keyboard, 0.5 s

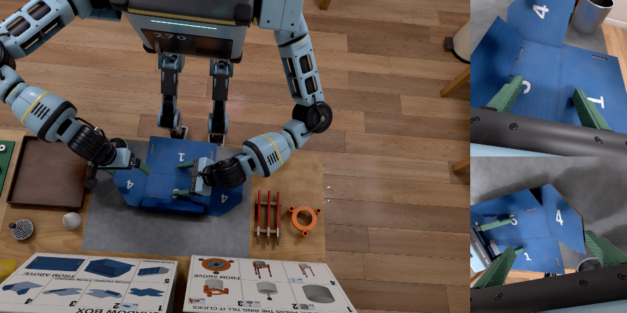R -228 1105 354, 33 94 -4, -94 33 9, 110. L -83 1195 357, -78 63 7, 9 0 100, 80. Base. Camera 1212, 8 94 35, 100 -8 0

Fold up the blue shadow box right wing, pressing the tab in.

R> d16 r13 s1 j1 x1
